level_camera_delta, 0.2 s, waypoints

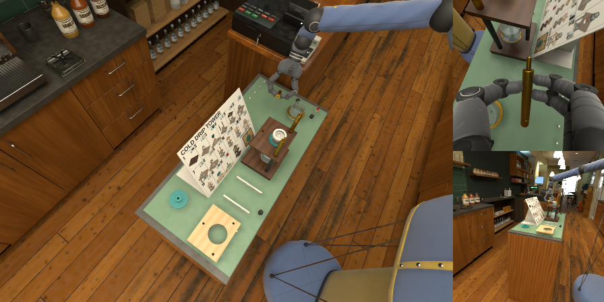R 317 872 781, -25 84 -48, -91 -4 41, 14, tips 0 -21 158, 15 16 160, -15 16 160. Base. Camera 1910, 7 88 47, 100 -8 0

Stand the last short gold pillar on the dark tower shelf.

R498476490483509506486t500504498i500496499m500495498 B500500500
